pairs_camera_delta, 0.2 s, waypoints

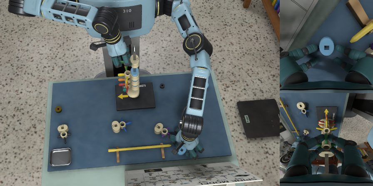R -58 -120 1184, 24 50 83, -9 -84 53, 2, tips 19 -9 129, 19 9 128, -19 16 130, -19 -16 130. L 182 226 1293, -1 53 85, -73 -58 35, 37, tips 19 27 111, 19 -27 111, -19 -27 111, -19 27 111. Base. Camera 1219, 1 -53 -85

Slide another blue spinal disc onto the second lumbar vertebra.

R: position x=+0 y=+23 z=+36 rotation rx=+0.0 ry=-0.3 rz=+0.2 grip=-2 thumb thumb_x=+0 thumb_y=+11 thumb_z=-5 index index_x=+0 index_y=-18 index_z=-9 middle middle_x=+0 middle_y=-25 middle_z=-13 ring ring_x=+0 ring_y=+25 ring_z=-13 | L: position x=+1 y=+1 z=+2 rotation rx=+0.0 ry=+0.3 rz=+0.8 grip=+1 thumb thumb_x=+0 thumb_y=+1 thumb_z=+1 index index_x=+0 index_y=-1 index_z=+0 middle middle_x=+0 middle_y=-2 middle_z=+1 ring ring_x=+0 ring_y=+1 ring_z=+1 | base forward=+0 left=+0 turn_left=+0.0
